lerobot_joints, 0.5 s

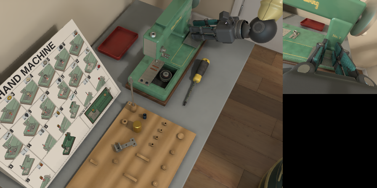R joints 126 33 30 127 22 71 134, 776 -226 90, 89 -20 -42, -23 -97 -1, 23. Torso joints 530. Base. Camera 728 605 840, 17 -54 -82, -96 -29 -1
{"j1.pos": 126.2, "j2.pos": 32.7, "j3.pos": 29.7, "j4.pos": 126.7, "j5.pos": 21.9, "j6.pos": 70.8, "j7.pos": 134.2, "grip.pos": 21, "t1.pos": 530.0, "forward.pos": 0.0, "left.pos": 0.0, "turn_left.pos": 0.0}

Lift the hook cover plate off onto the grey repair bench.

{"j1.pos": 125.5, "j2.pos": 32.5, "j3.pos": 29.7, "j4.pos": 126.5, "j5.pos": 21.6, "j6.pos": 71.2, "j7.pos": 134.5, "grip.pos": 30, "t1.pos": 530.1, "forward.pos": 0.0, "left.pos": 0.0, "turn_left.pos": 0.0}
